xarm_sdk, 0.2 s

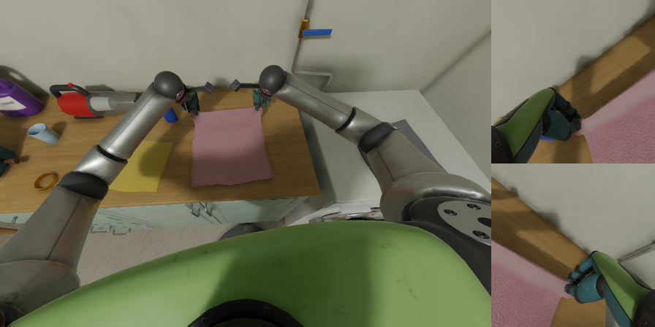R 603 -173 942, 2 1 -100, 99 -14 2, 0, tips 16 36 125, 22 51 126, 5 49 125, -13 47 121, -27 49 109. L 633 72 942, 1 0 -100, -99 14 -1, 0, tips 15 -36 125, 21 -50 126, 4 -49 125, -13 -47 122, -27 -49 110. Camera 112 -14 1431, 44 -10 -89, -22 -98 0
right.set_servo_cartesian([602.8, -173.4, 942.3, 178.8, -0.6, 82.1])
right.set_gripper_position(0)
right.move_thumb(16.4, 36.3, 124.9)
right.move_index(21.9, 51.1, 125.9)
right.move_middle(5.1, 48.6, 125.3)
right.move_ring(-12.5, 46.6, 121.3)
right.move_little(-27.2, 49.0, 109.2)
left.set_servo_cartesian([633.1, 71.7, 941.7, -179.2, 0.2, -97.8])
left.set_gripper_position(0)
left.move_thumb(14.8, -35.6, 124.6)
left.move_index(20.9, -50.2, 125.6)
left.move_middle(4.3, -49.0, 125.0)
left.move_ring(-12.5, -47.2, 122.0)
left.move_little(-27.2, -49.0, 109.5)

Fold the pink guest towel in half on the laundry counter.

right.set_servo_cartesian([597.7, -172.9, 947.8, 178.8, -0.5, 82.2])
right.move_thumb(19.7, 73.1, 106.8)
right.move_index(18.6, 29.3, 116.0)
right.move_middle(4.4, 39.9, 120.3)
right.move_ring(-12.5, 47.1, 121.1)
right.move_little(-27.1, 48.9, 109.2)
left.set_servo_cartesian([628.0, 72.5, 947.1, -179.2, 0.2, -97.8])
left.move_thumb(19.7, -70.2, 107.0)
left.move_index(19.0, -29.6, 115.4)
left.move_middle(5.0, -40.1, 120.1)
left.move_ring(-12.5, -47.9, 121.9)
left.move_little(-28.0, -49.9, 109.5)
